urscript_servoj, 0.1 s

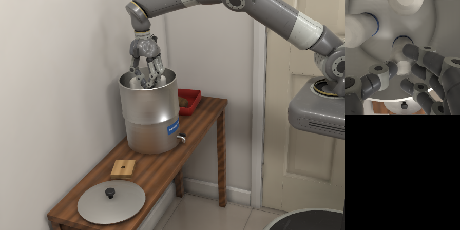R joints -33 48 -36 68 2 85 147, 716 153 962, 0 0 -100, -99 -11 0, 19, tips 0 -19 175, 30 9 178, 0 23 178, -30 8 178. Torso joints 704. Base. Camera -245 1401 1640, 50 -73 -47, -84 -53 -7
servoj([-0.5731, 0.8300, -0.6201, 1.1933, 0.0343, 1.4913, 2.5695])
rq_move(223)
set_thumb([0.000, -0.019, 0.175])
set_index([0.030, 0.009, 0.178])
set_middle([0.000, 0.023, 0.178])
set_ring([-0.030, 0.008, 0.178])
set_torso([0.704])
set_base([0.000, 0.000, 0.0000])

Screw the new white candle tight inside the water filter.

servoj([-0.5421, 0.8059, -0.5622, 1.1853, -0.0203, 1.4965, 2.3498])
rq_move(215)
set_thumb([0.000, -0.022, 0.175])
set_index([0.030, 0.012, 0.178])
set_middle([0.000, 0.026, 0.178])
set_ring([-0.030, 0.011, 0.178])
set_base([0.000, 0.000, 0.0001])
